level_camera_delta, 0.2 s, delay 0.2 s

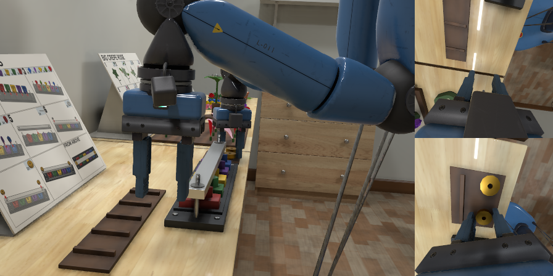R 75 275 1225, 0 100 0, 98 0 22, 39. L -48 177 568, 0 100 0, 99 0 -12, 42. Camera 1016, 1 19 98, 100 -5 0

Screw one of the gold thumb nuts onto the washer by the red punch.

R500499500500500500490
